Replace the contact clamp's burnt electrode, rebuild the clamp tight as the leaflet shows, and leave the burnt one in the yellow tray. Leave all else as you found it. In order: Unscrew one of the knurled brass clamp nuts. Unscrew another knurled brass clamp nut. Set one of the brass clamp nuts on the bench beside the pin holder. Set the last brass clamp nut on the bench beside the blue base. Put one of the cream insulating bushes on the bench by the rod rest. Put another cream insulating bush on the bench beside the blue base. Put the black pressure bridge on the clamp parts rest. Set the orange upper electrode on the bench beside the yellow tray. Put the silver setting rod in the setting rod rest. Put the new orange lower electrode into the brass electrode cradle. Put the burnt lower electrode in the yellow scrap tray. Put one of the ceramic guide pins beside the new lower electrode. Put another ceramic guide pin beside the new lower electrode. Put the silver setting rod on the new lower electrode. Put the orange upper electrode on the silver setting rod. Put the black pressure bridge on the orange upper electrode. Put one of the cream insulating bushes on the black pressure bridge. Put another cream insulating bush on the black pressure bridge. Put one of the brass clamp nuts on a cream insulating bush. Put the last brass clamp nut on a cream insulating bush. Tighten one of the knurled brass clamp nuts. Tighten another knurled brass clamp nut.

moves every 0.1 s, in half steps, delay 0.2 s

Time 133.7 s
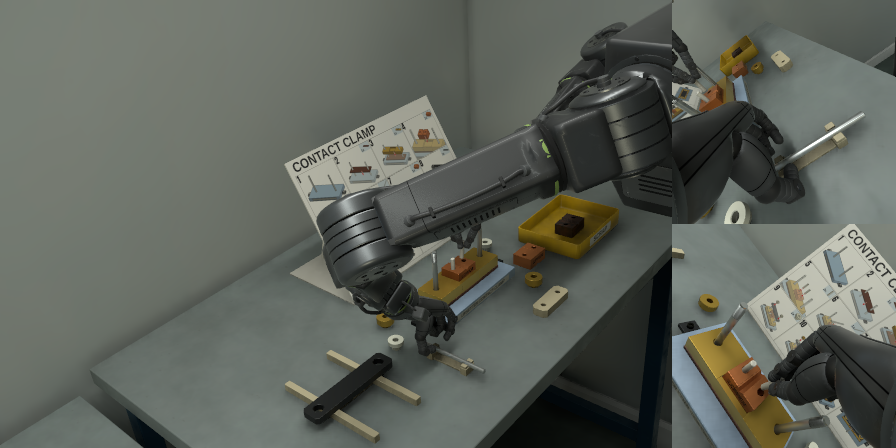C529 R537681556494600503408493540000t512531605i520541605m506545606r491534552l482533547e615611592 L520701505513598488432500427016t514480591i514441591m505464562r492466556l482467550e496608441

R502512500
R502514500
R502520500
R504528499
Rt501506498i499499499r500500499l501500499 L502500500
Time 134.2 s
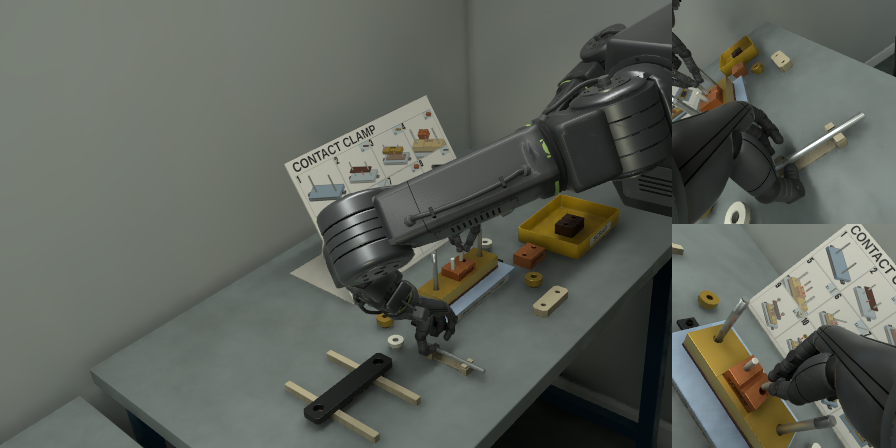C529 R537684556493600503408493540000t512531605i520541605m506544605r491534552l482533547e614612592 L520701505513599488432500427016t514480591i514441591m505464562r492466556l482467550e496608441

hold
hold
R502508500
hold
hold
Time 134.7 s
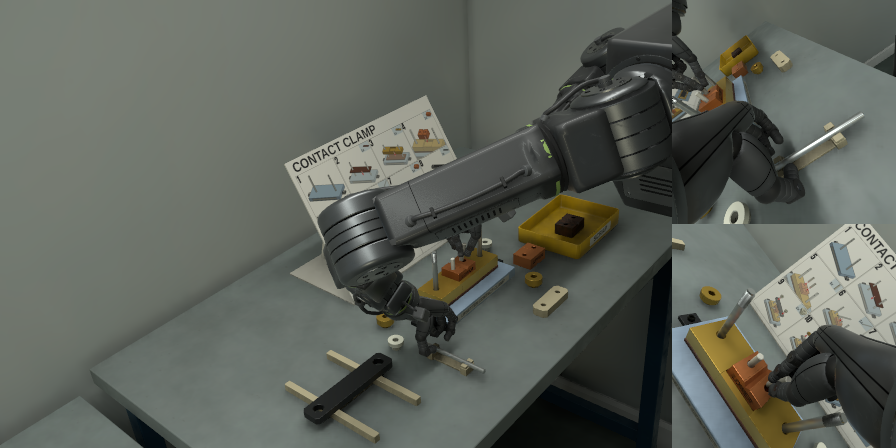C529 R537686556493600503408493540000t512530605i519540605m505543605r491534551l482533546e614613591 L520701505513599488432500427016t514480591i514441591m505464562r492466556l482467550e496608441

R502500502i501502501m500499500
R502494502500500498500
R502494500499500492500
R502496500496500484500i500500499
R502498498495500480500
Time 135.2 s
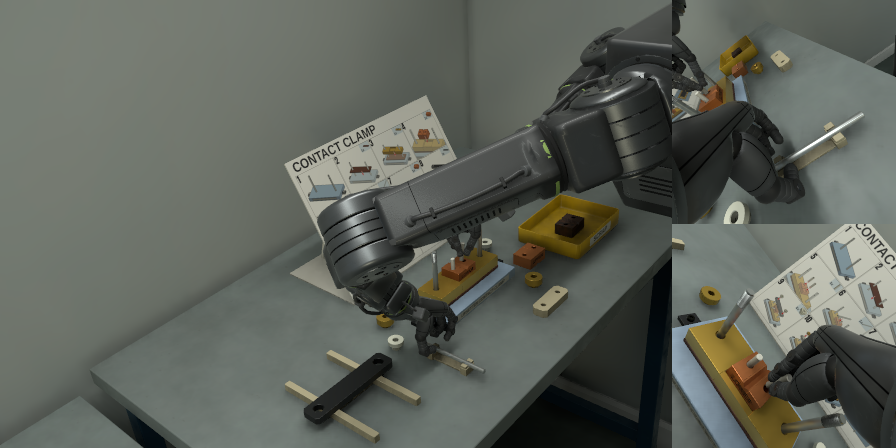C529 R537685556496600503408495540000t512532605i520542606m505545606r491534551l482533546e614613591 L520701505513598488432500427016t514480591i514441591m505464562r492466556l482467550e496608441

R500498498495500480500
R500498500498500486500
R502498500499500492500
hold
R502498500
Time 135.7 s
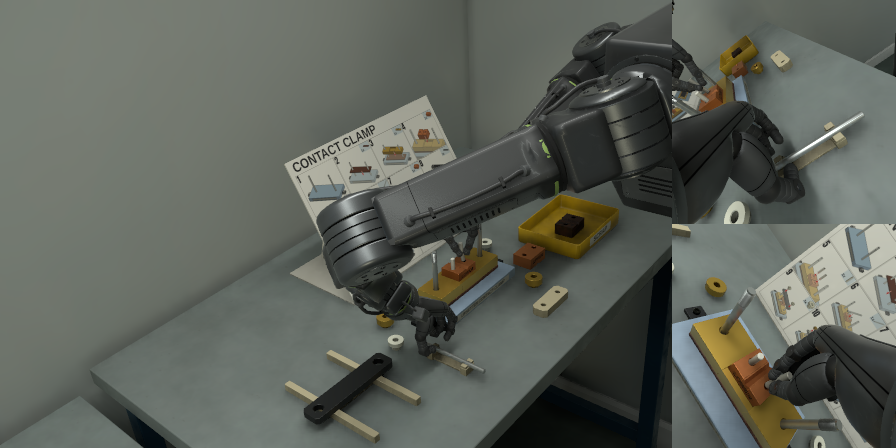C529 R537685556507600500408506540000t513532605i520543605m505545606r491534551l482533546e610610591 L520701505513599488432500427016t514480591i514441591m505464562r492466556l482467550e496608441

hold
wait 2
R506498497505500507500e502500500
R508500497510500515500
R510502497513500518500
R509502495513500518500
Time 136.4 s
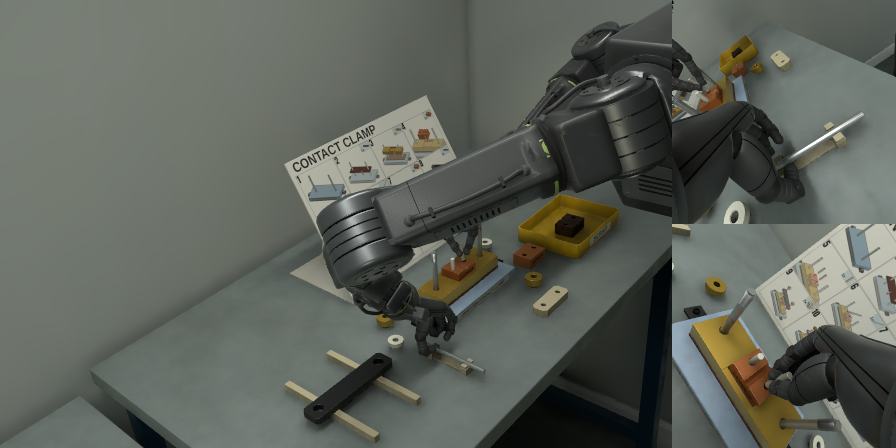C529 R537685556504600503408502540000t513532605i520543605m505545606r491534551l482533546e611610591 L520701505513598488432500427016t514480591i514441591m505464562r492466556l482467550e496608441

R507504495510500515500
R506506497
R504508499
R502510500502500502500
R502510500
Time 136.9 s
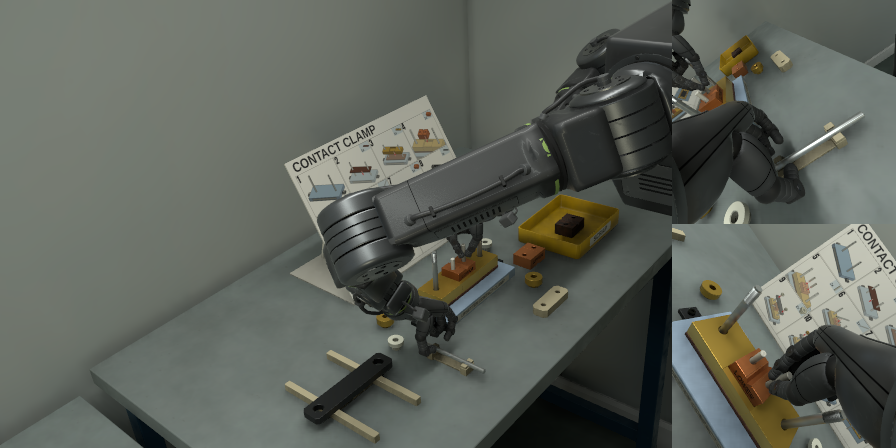C529 R538686556495599509409491540000t513532605i520543605m505545606r491534551l482533546e613614590 L520701505513598488432500427016t514480591i514441591m505464562r492466556l482467550e496608441

R502510500
hold
hold
hold
hold
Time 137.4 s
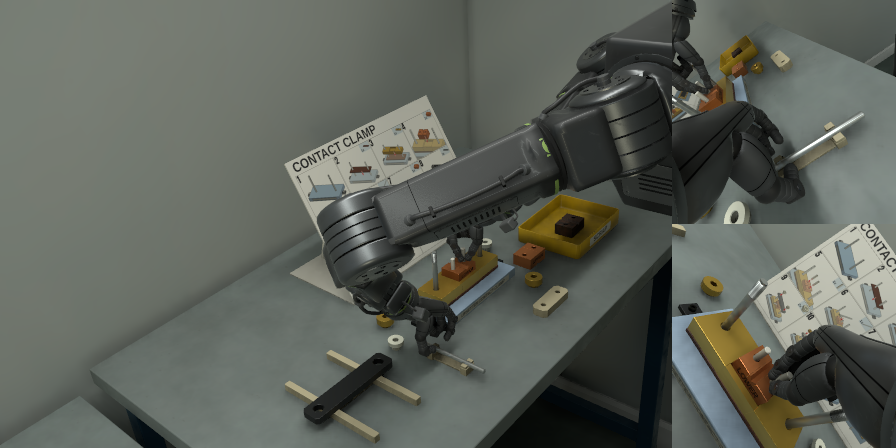C529 R538688556494599510409491540000t513532604i520543605m505545606r491534551l482533546e613615589 L520701505513599488432500427016t514480591i514441591m505464562r492466556l482467550e496608441

hold
Rt500502499i499500500m500500499 L502508500t500496500i500505500
Rt500491501i501511502m500511501r500500502l500500501 L504516499
Rt500478500i500525501m500522500 L504518499t500496500
Rt500474500i501525500m500524500 L504512499i501505500
Rt500474499i499520499m500519499r500500502l500500501 Lt500498500i500505500
R504498499l500500501 L502500500t500498500
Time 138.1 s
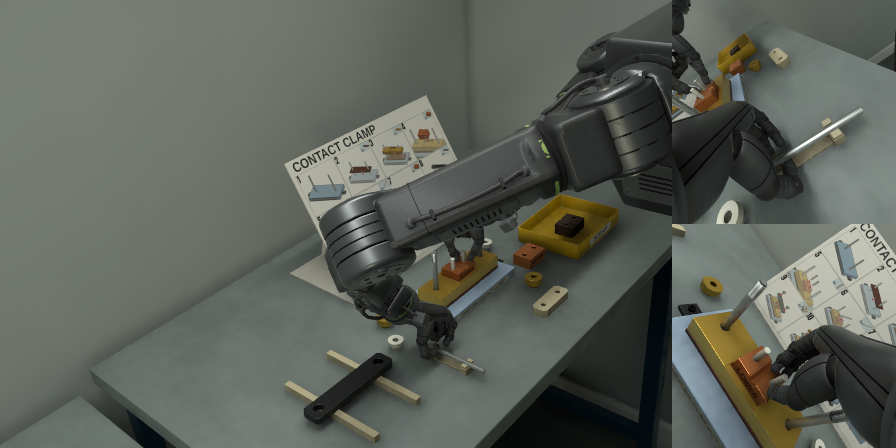C529 R538688556494599510409491540041t513513605i521566606m506567606r491534553l482533547e613615589 L520704505513598488432500427008t514476591i515447592m505464562r492466556l482467550e497610442

R504476497t500495499r500500502l500500501 Lt500497500i500505500
R504454497t500501501l500500501e498472512 Lt500497500i500505500
R512444496500502500500t500502501i500501500l500500501e502466516 Lt500497500i500505500
R527446494498504500500r500500501l500500501 Lt500497500i500505500
R561460487496512499500t500501500 Lt500496500i500505500
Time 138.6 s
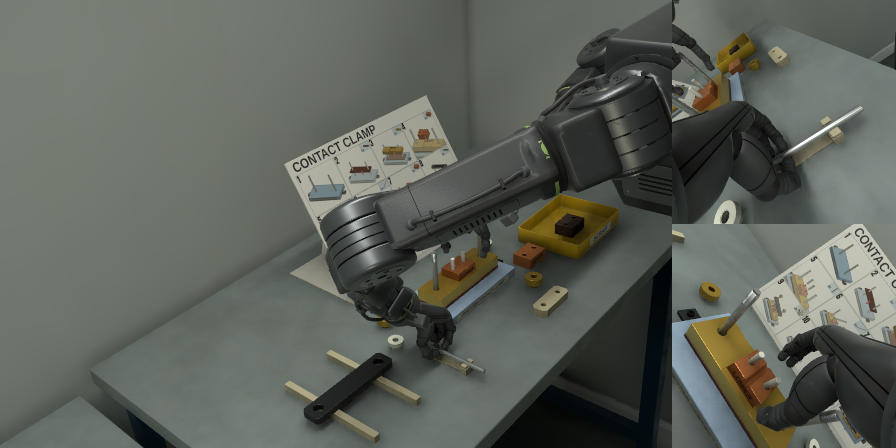C529 R538682555494599510409491540056t513505605i520572606m506573605r491534555l482533549e613612591 L520704505513598488432500427002t514472591i515453592m505464562r492466556l482467550e497610442

R595478485496518499500l501500501 Lt500496499i500500499
R615498500494526499500e569510518 Lt500500499i500502499
R620516521494530499500e585510518 L502496500t501491494i502510493m500500499r500500499l500500499
R610534551492530497500e598502518 L502480500t503483489i504518487m500500497r500500497l500500498
R594548576492530497500e601498514 L504460501t504477484i506522481l501500498
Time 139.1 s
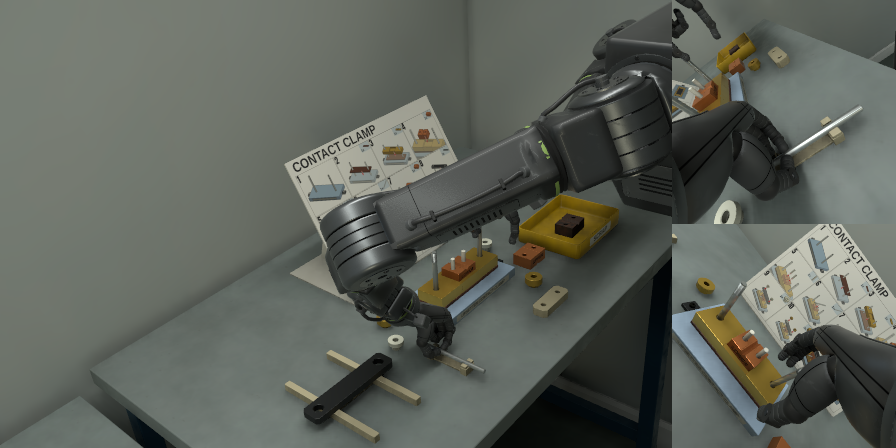C529 R557678555495600507415492552055t513506605i520573606m506573605r491534556l482533550e625611595 L520704505513598488432500427000t514470590i516454592m506464562r492466555l482467550e497610442

R572560593494528499500e588496510 L520440509m500500497l501500498
R552570596496524499500 L537430521t504477483i505522481m500500497r500500498l501499498
R533574576498516498500 L560428542r500500498
R519568548498510500500 L577432560m500500497r500500498l500500498e487452564
R507546523 L582440579e493460590
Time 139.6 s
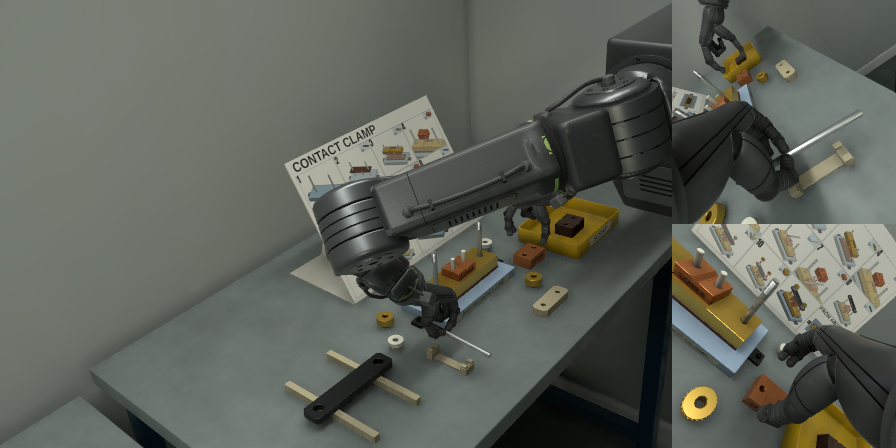C529 R572692572498600503427496568055t513506605i520573606m506573605r491534556l482533550e642612597 L525692508512599489432500427000t514470591i516456593m506464558r492466552l483466547e495602442

R503522508500502500500 L578446592i506522480m500500497r500500498l500500498e499462605
R502506502 L559456605t504478484i505521481r500500498e509482606
L538464612500500500500t503482488i504517486m500500498r500500498l500499498e517494603
L511474618t503484489i504516487m500499498r500499498
L487482621t503482487i504518485
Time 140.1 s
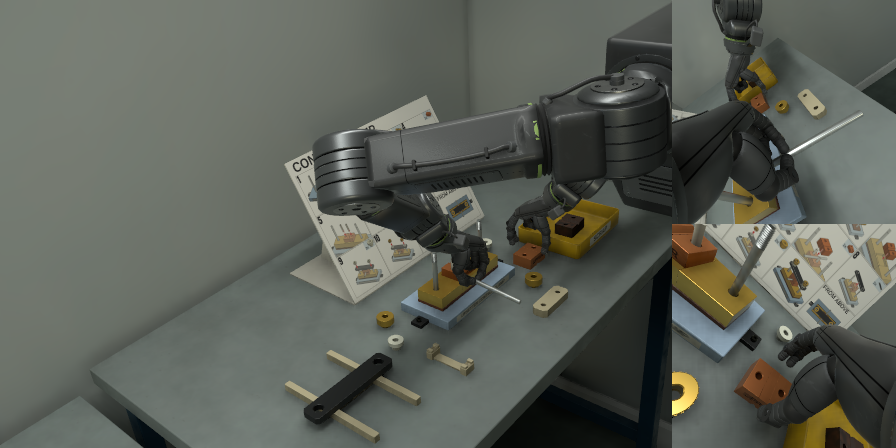C529 R572698576498600502428497569055t513506605i520573606m506573605r491534556l482533550e643614596 L540682529512598488431500427000t514470591i516455593m506464554r492466549l482466544e495595463

L462494618t504480486i505520483l500499499
L447506611t504478484i506521481r500499499e539548573
L448522586t504477483i506522480e539546563
L458534558
L476544530r499499499
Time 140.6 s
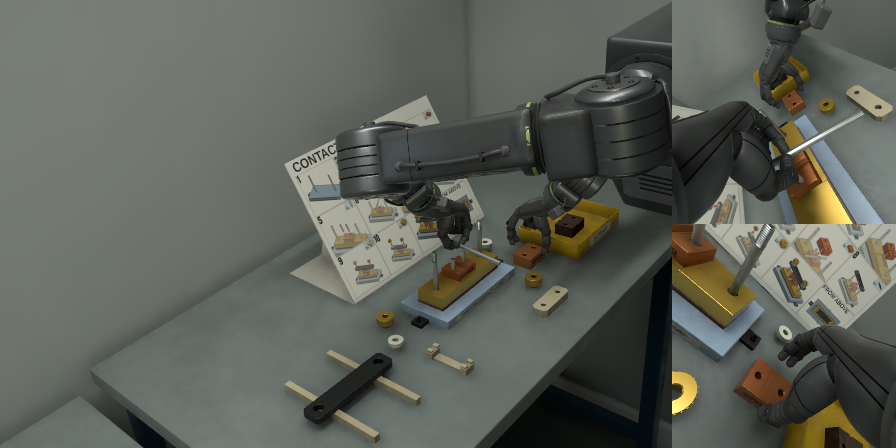C529 R572698576498600502428497569055t513506605i520573606m506573605r491534556l482533550e643614596 L533681554513598487431499427000t514469591i516456593m506463553r492465547l482465543e502603480

L489546510
L496534499
L497518496
Lt504479484i506521481
Lt503483489i504517486m500499499l500500499
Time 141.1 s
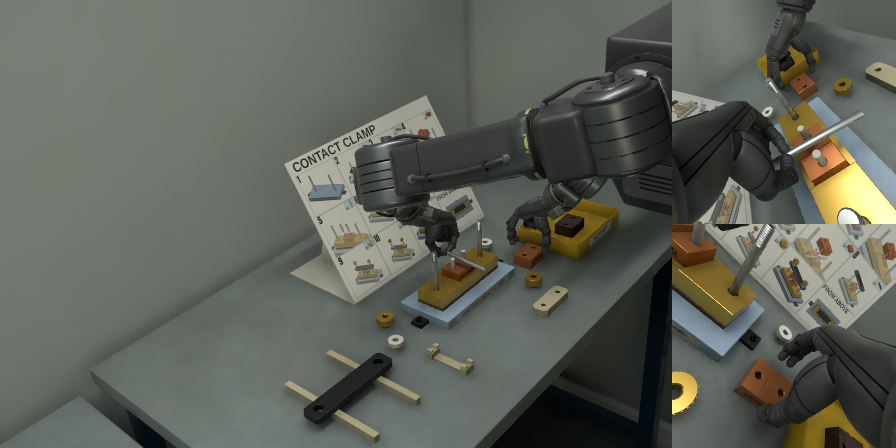C529 R573697576498600502428497569055t513506605i520573606m506573605r491534556l482533550e643614596 L529689558513598488431500427000t514469591i516456593m506463553r491464547l482465543e506610484

Lt502487492i503513490r500499499l500499499
Lt502489493i503512491
hold
Lm500500501r500500501l500501501
R499498494 L499498494
hold
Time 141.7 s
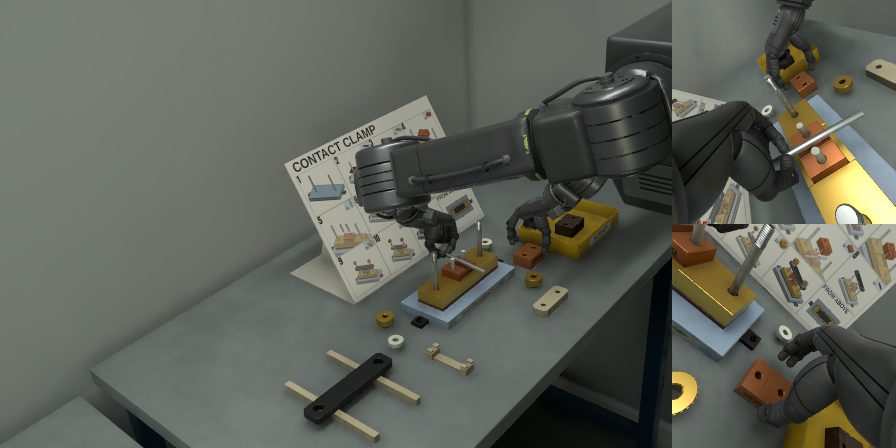C529 R573698576498600502428497569055t513506605i520573606m506573605r491534556l482533550e643614596 L529689558512599488431500427000t514470591i516456592m506462552r491463546l481465542e506610484

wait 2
L502498498
R500500498
hold
L500498498495500497500
R500498498 L500500500488498490500
L500504500488498486500
